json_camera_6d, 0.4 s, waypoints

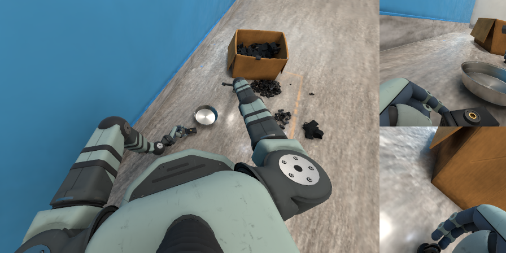R 327 -266 918, 5 37 93, 49 -82 30, 21, tips 12 23 105, 20 57 105, 5 56 105, -9 34 55. L -23 31 768, 86 6 51, 20 87 -45, 15, tips 12 -20 104, 12 -58 105, 5 -38 53, -9 -36 47. Head -17 63. Camera 724, 0 -45 -89
{"right": {"position": [0.327, -0.266, 0.918], "rotation": [-0.869, -0.441, 0.226, 0.493, -0.816, 0.301], "gripper": 0.021, "thumb": [0.012, 0.023, 0.105], "index": [0.020, 0.057, 0.105], "middle": [0.005, 0.056, 0.105], "ring": [-0.009, 0.034, 0.055]}, "left": {"position": [-0.023, 0.031, 0.768], "rotation": [0.476, -0.484, -0.734, 0.202, 0.873, -0.445], "gripper": 0.015, "thumb": [0.012, -0.020, 0.104], "index": [0.012, -0.058, 0.105], "middle": [0.005, -0.038, 0.053], "ring": [-0.009, -0.036, 0.047]}, "head": [-0.300, 1.099]}

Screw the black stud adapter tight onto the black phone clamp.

{"right": {"position": [0.327, -0.267, 0.917], "rotation": [-0.869, -0.441, 0.226, 0.492, -0.817, 0.301], "gripper": 0.008, "thumb": [0.013, 0.031, 0.105], "index": [0.020, 0.051, 0.105], "middle": [0.005, 0.049, 0.105], "ring": [-0.009, 0.034, 0.055]}, "left": {"position": [-0.023, 0.031, 0.768], "rotation": [0.476, -0.484, -0.734, 0.201, 0.872, -0.445], "gripper": 0.000, "thumb": [0.014, -0.044, 0.096], "index": [0.016, -0.034, 0.096], "middle": [0.005, -0.038, 0.053], "ring": [-0.009, -0.036, 0.047]}, "head": [-0.300, 1.099]}
